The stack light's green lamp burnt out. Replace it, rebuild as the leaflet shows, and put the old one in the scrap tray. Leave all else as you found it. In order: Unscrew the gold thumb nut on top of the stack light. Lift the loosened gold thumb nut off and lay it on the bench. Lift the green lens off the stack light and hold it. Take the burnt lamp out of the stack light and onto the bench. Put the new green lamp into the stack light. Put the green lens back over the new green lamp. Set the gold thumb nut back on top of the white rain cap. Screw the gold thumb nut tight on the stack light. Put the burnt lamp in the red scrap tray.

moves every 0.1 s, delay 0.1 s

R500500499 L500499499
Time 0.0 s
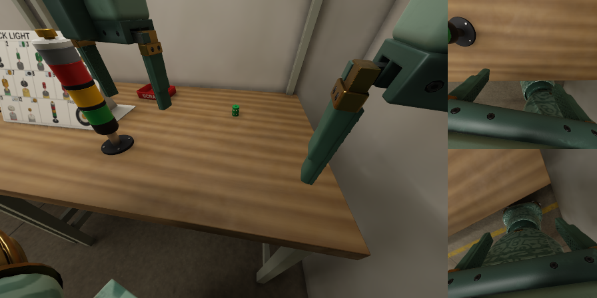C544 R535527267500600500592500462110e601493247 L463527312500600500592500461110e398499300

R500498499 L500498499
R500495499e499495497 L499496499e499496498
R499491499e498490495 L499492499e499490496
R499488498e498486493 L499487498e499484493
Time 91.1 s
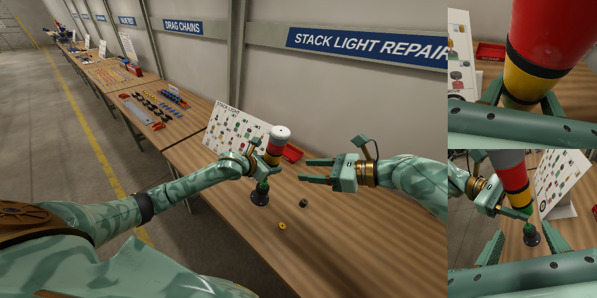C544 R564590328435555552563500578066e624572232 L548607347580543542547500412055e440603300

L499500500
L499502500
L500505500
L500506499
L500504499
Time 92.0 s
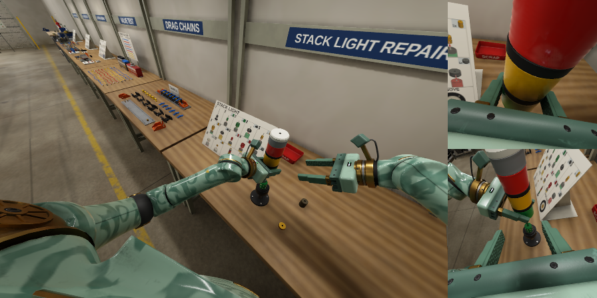C544 R564590328435555552563500578066e624572232 L548609347580543542547500412055e439603299

hold
L500502500
L500505500
L500511499
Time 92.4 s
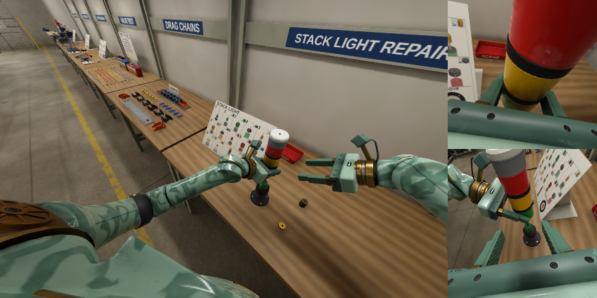C544 R564590328435555552563500578066e624572232 L548610347580543542547500412055e439603299

L500515499
L500516499
L500514500
L500510500
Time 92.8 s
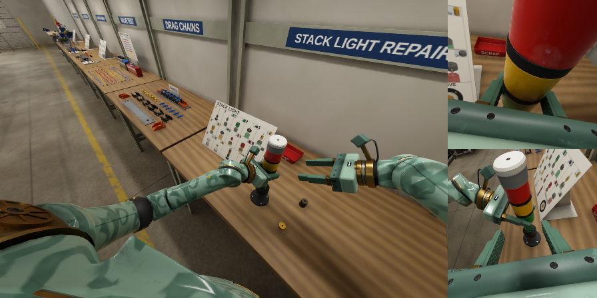C544 R564590328435555552563500578066e624572232 L548617347580543542547500412055e439605297

L500506500
L500502499
hold
hold
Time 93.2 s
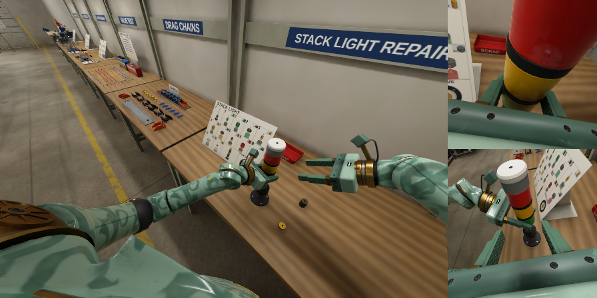C544 R564590328435555552563500578066e624572232 L548619347580543542547500412055e439605296

L500500500
L500502500
L499505499
L499506499
L500505500
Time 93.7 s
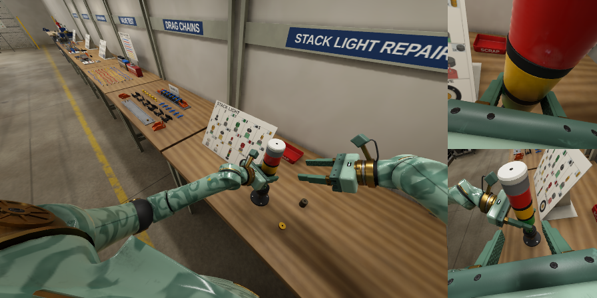C544 R564590328435555552563500578066e624572232 L548620347580543542547500412055e439605296

L500502500
hold
hold
L500502499
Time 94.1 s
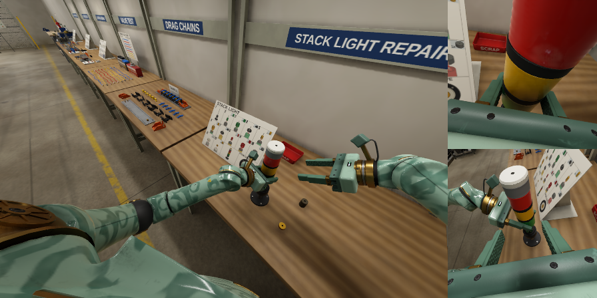C544 R564590328435555552563500578066e624572232 L548622347580543542547500412055e439606296

L499505499
L499510499
L500514500
L500518499
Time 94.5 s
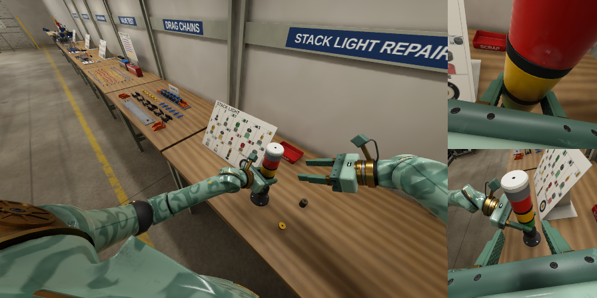C544 R564590328435555552563500578066e624572232 L548625347580543542547500412055e439606295

L500519499
L500518499
L500516499
L500514499
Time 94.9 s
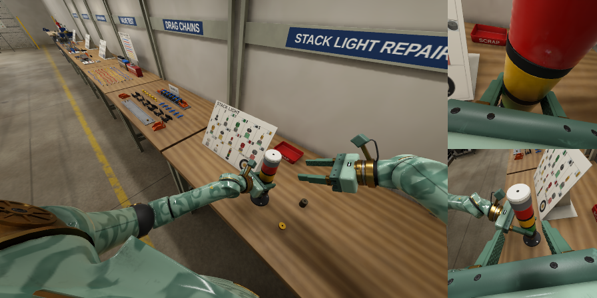C544 R564590328435555552563500578066e624572232 L548633347580543542547499412055e439607293

L500511499
L500509499
L499507500
L499504500
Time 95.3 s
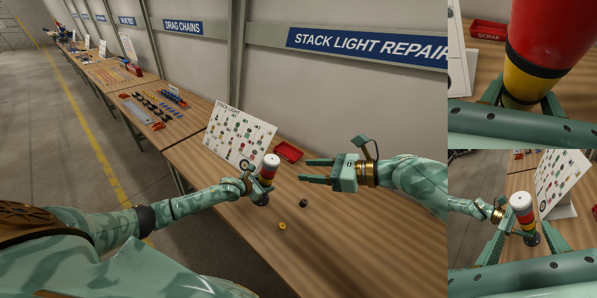C544 R564590328435555552563500578066e624572232 L548638347580543542547500412055e440608292

L500503500
hold
hold
hold
L500500500501500501528
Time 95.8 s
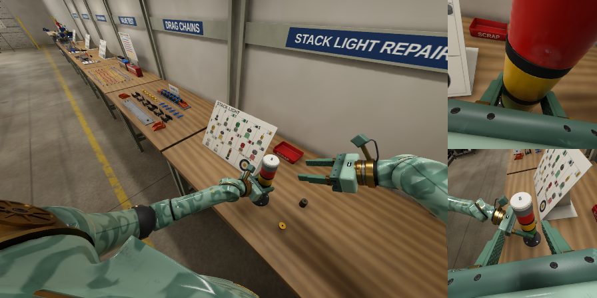C544 R564590328435555552563500578066e624572233 L548639347580542542547499412055e441608292

L499499499
R500500497500498499500 L495497498
R501502495498495497500 L490496495
R500507492496489494500 L483491491
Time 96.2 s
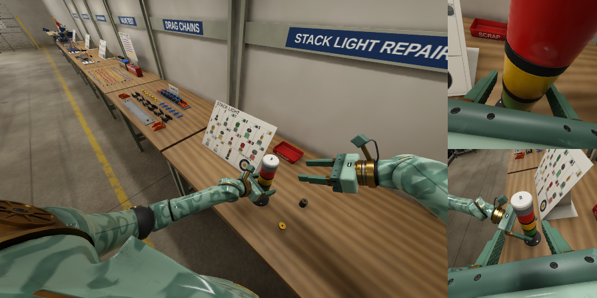C544 R564590328434556551561500579066e624572232 L547638346580543542547500412083e440608292

R498512489494484491500 L476485488
R497518486493479487500 L469479485
R496523484493475484500 L465474483
R497527485494473482500 L467476483
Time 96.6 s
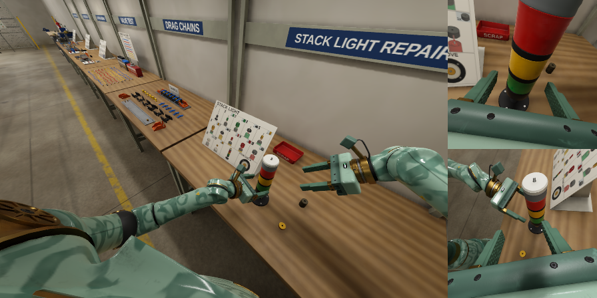C544 R563597323434569529539499592066e623570238 L536631341580543542547500412083e429608289

R499529486495472481500 L472481485
R500531488497472481500 L481488490
R500533489499472481500 L488493493
R501536490501472480500
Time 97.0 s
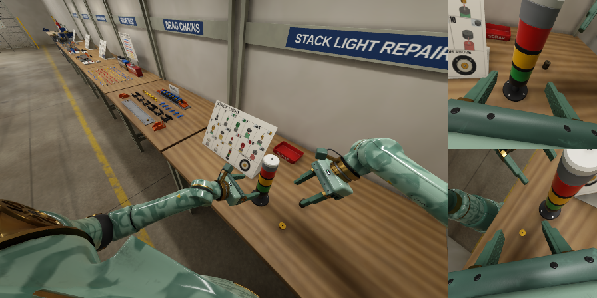C544 R563610317449586500499499600066e619567249 L526624335580543542547500412083e417605285

R501538492503472480500 L498499499
R501540494505473481500
R501542495507473482500
R501542497508475485500
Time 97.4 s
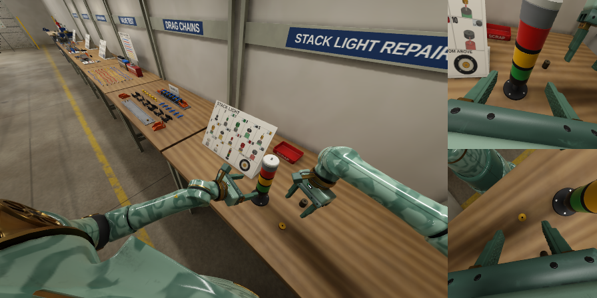C544 R563626314478597490459500591066e611570256 L525624335580543542547500412083e415604284

R501542498509477487500
R501537499508482490500
R500530499507487493500
R500521500504492496500
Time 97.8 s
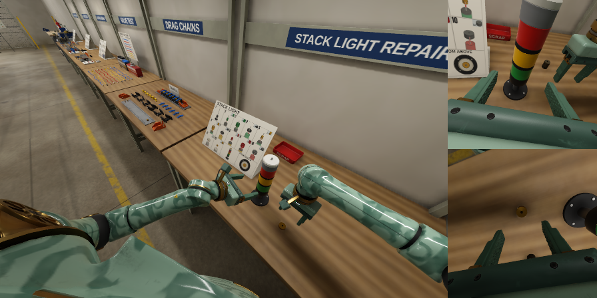C544 R564643314497600497433501574066e606579256 L525624335580543542547500412083e415604284

R500513500502497498500
R500507500
R500502500501500500500
hold
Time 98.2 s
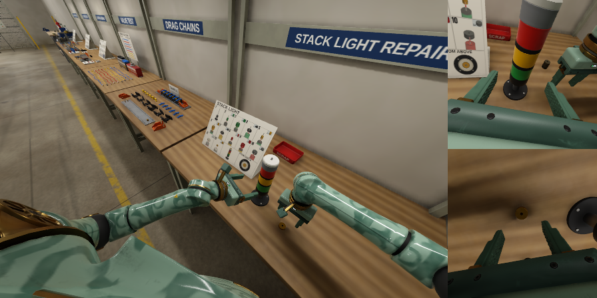C544 R564649314500600499430501571066e604582255 L525624335580543542547500412083e415604284

hold
R499504499
R498510498
R496518496
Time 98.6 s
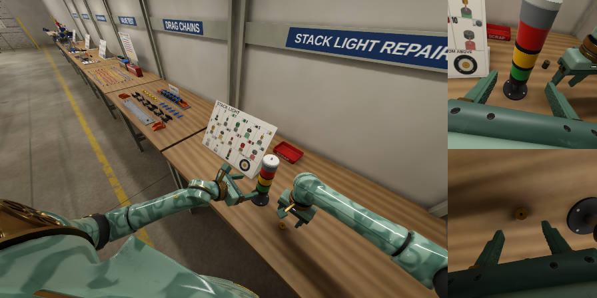C544 R564650314500600500430500571066e604582255 L525624335580543542547500412083e415604284

R496524495
R496524496
R497520497
R498514498
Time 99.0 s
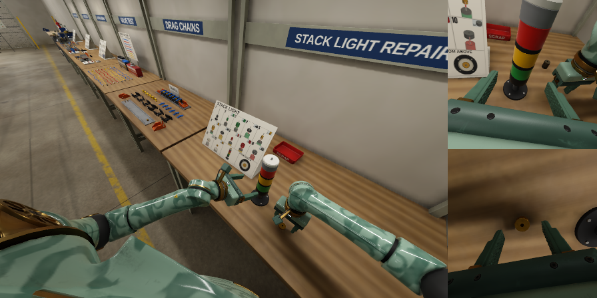C544 R562659312500600499430500571066e601586254 L525624335580543542547500412083e415604284

R499509498
hold
hold
hold
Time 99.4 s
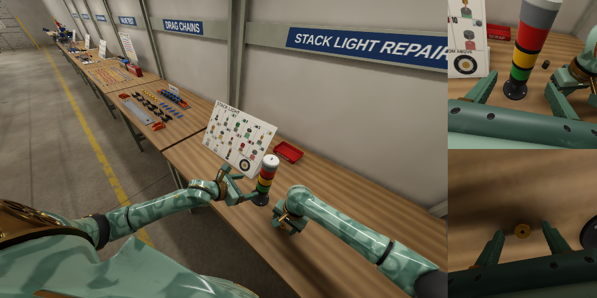C544 R562662312500600500430500571066e599588253 L525624335580543542547500412083e415604284

R500500500500500500460
R500500500500500500460
R500499500500500500460
R500499500500500500474
hold
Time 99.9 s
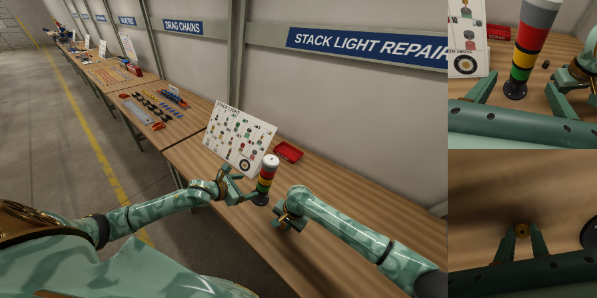C544 R562663312500600500430500571025e599588253 L525624335580543542547500412083e415604284

hold
R500497499
R500492499
R500483500500499500500
R499471501500498500500
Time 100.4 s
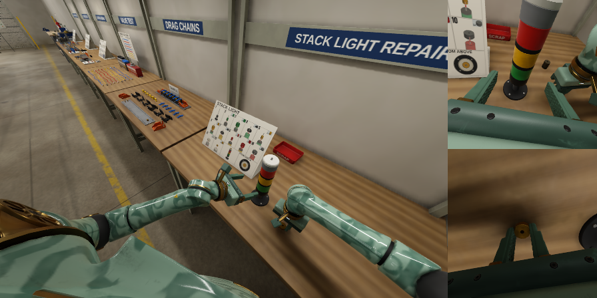C544 R562661312500600500430500571025e600588253 L525624335580543542547500412083e415604284

R498460502500495500500
R498452503500491500500
R497448505499488500500
R495446507499485500500
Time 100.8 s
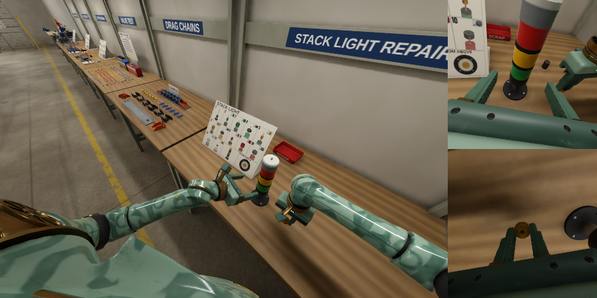C544 R561646312500600501425499566025e604581255 L525624335580543542547500412083e415604284

R494447510499482500500
R492447513499479500500
R491448516499476500500
R489450518500474500500
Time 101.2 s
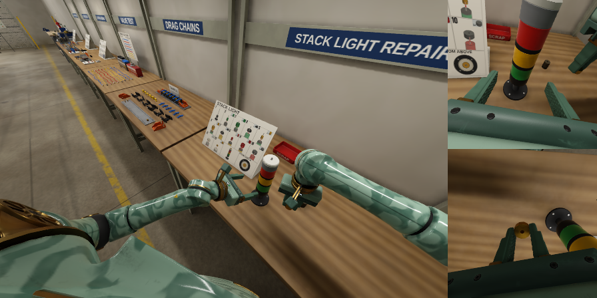C544 R559623316500600500410500544025e606569262 L525624335580543542547500412083e415604284

R488452522500472500500
R486454525500470500500
R484458528500469500500
R483465530500469500500
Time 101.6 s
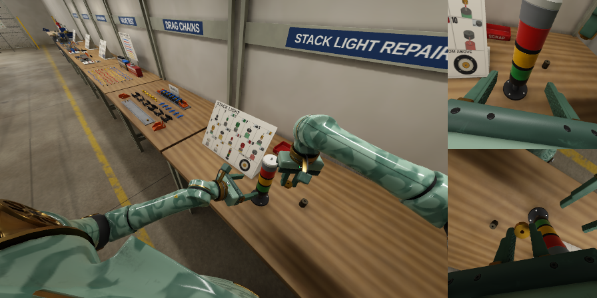C544 R554603326500600500400500504025e601558271 L525624335580543542547500412083e415604284

R484473530500471500500e466489521
R486480528500474500500e466494517
R487488524501479500500
R489496521501484500500
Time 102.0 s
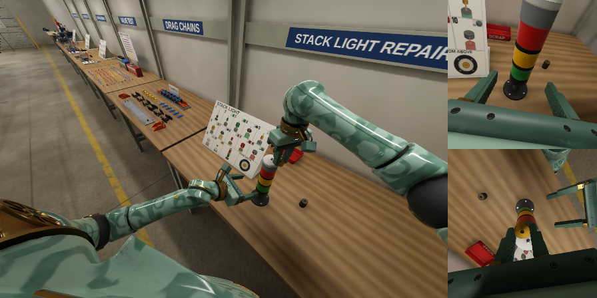C544 R547591338500600499407499462025e587552280 L525624335580543542547500412083e415604284

R493502515501489500500
R496505508501494499500
R499505503501497499500
hold
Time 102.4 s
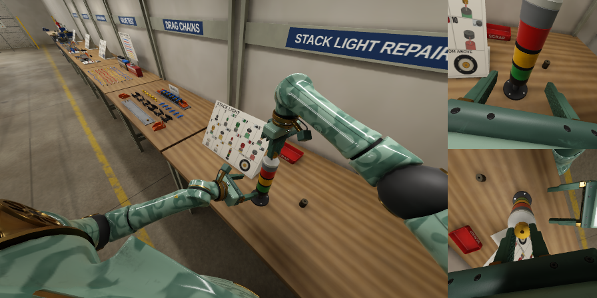C544 R543591344500600499416500446025e578552283 L525624335580543542547500412083e415604284

hold
hold
R500501500
R501502500
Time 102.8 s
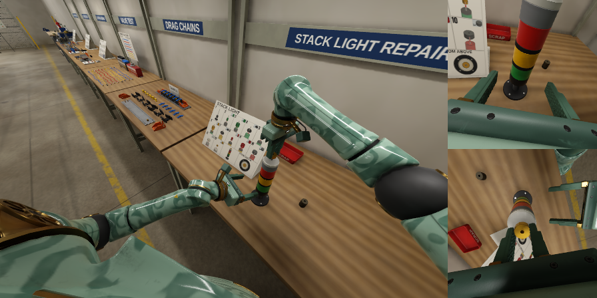C544 R543591345500600500416500445025e578552283 L525624335580543542547500412083e415604284

R501503499
R501503499
R500503500
R500504500
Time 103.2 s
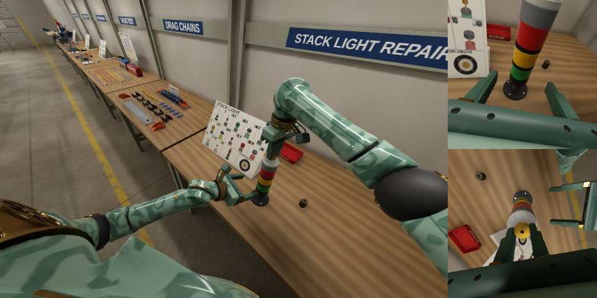C544 R544593345500600500416500446025e578553283 L525624335580543542547500412083e415604284

R500504499
R499503499
R499504499
R499505499500504500500
R499505499500523500500
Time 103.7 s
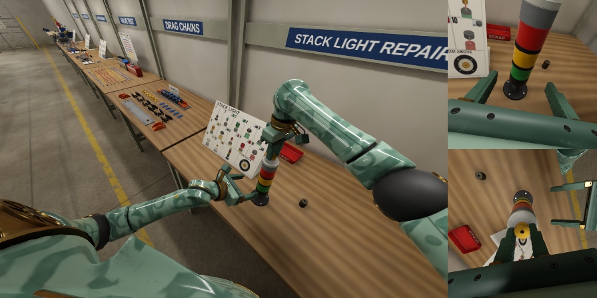C544 R544594345500600500416500446025e578554283 L525624335580543542547500412083e415604285

R499505499500544500500
R500505499501555500500
R499505499501557500500
R499505499500557500500
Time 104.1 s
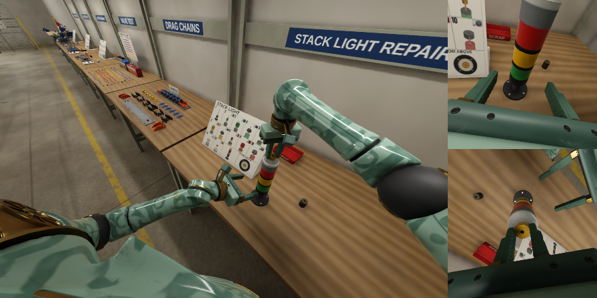C544 R544594345500600500400500495025e579551283 L525624335580543542547500412083e415604285

R499505499500557500500
R499505499500557500500
R499505499500558500500
R499505499500558500500
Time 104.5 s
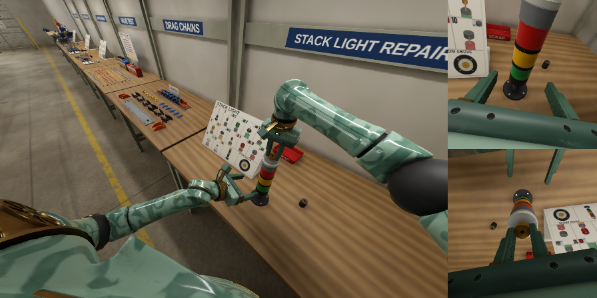C544 R544594345500600500428500570025e580547283 L525624335580543542547500412083e415604285

R499505500501557500500
R499505500501557500500
R500505500500557500500 L500500500
R500505500500556500500
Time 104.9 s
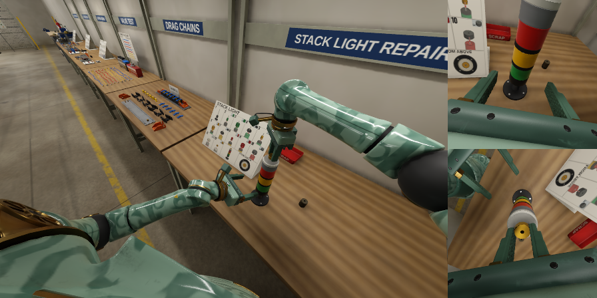C544 R544594345500600500504500600025e581543284 L525624335580543542547500412083e415604285

R500504500500557500500
R500504500500558500500
R500504500501557499500
R500504500501557499500
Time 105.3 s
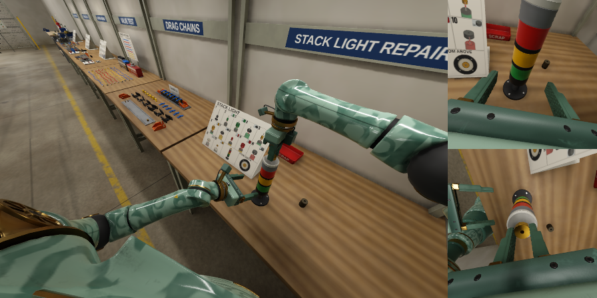C544 R544594345500600500576500565025e582539284 L525624335580543542547500412083e415605285

R500504500501558500500
R500504500501558500500e499487500
R501504500500557499500e496484500
R501504500500557499500e496487500
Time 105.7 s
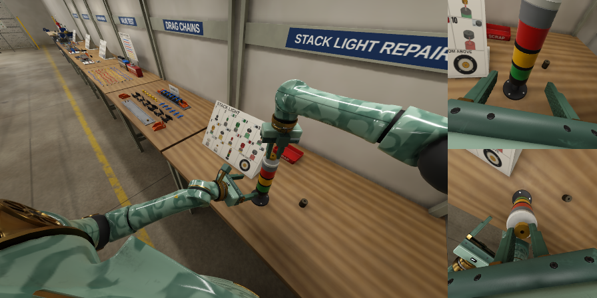C544 R544594345500600500599500488025e581533283 L525624335580543542547500412083e415605285

R501504500501557499500e496488500
R501504500501557499500
R501503500500558499500
R501503500500558499500
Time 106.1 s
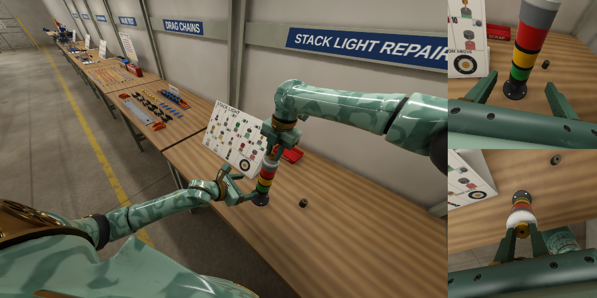C544 R544594345500600500559500419025e580527283 L525624335580543542547500412083e415605285

R501503500501553499500
R501500499500534499500
R501498499500514499500
R501497499
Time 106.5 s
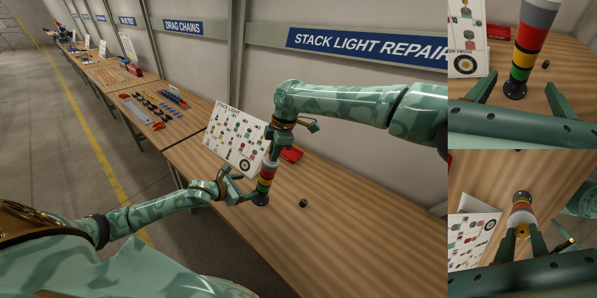C544 R543594345500600500493500400025e578523283 L525624334580543542547500412083e415604284

hold
hold
R501497499500500500516
hold
R501498499
